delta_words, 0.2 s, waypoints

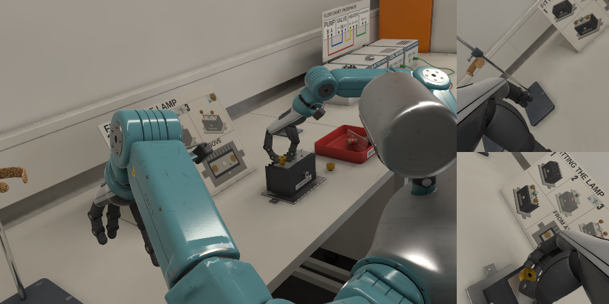R 95 493 1103, 1 100 0, -96 1 27, 16, tips 14 32 123, 24 63 125, 6 62 124. L -183 370 565, 0 100 0, 76 0 -65, 96, tips 15 12 123, 21 -106 124, 4 -106 125. Base. Camera 603, -4 39 92, 99 10 0

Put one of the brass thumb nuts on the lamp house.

R left 2 cw 27 close 13t502506499i499496499m501498500 L down 1 B500500500
